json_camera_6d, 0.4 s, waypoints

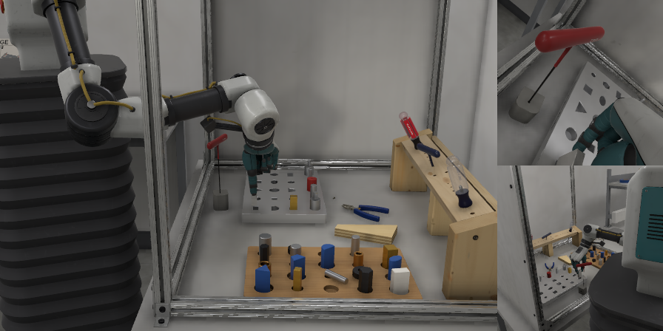R 12 47 1303, 2 94 33, 5 -33 94, 7, tips 15 31 124, 15 60 125, 6 45 62, -10 42 56, -22 42 51. Base. Camera 1315, -1 -95 -32
{"arm": {"position": [0.012, 0.047, 1.303], "rotation": [-0.998, 0.000, 0.057, 0.054, -0.333, 0.942], "gripper": 0.007, "thumb": [0.015, 0.031, 0.124], "index": [0.015, 0.060, 0.125], "middle": [0.006, 0.045, 0.062], "ring": [-0.010, 0.042, 0.056], "little": [-0.022, 0.042, 0.051]}, "base": [0.000, 0.000, 0.000]}

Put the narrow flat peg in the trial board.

{"arm": {"position": [0.014, 0.049, 1.304], "rotation": [-0.998, -0.001, 0.065, 0.061, -0.332, 0.941], "gripper": 0.000, "thumb": [0.017, 0.046, 0.120], "index": [0.018, 0.046, 0.120], "middle": [0.006, 0.045, 0.062], "ring": [-0.010, 0.042, 0.056], "little": [-0.021, 0.041, 0.051]}, "base": [0.000, 0.000, 0.000]}
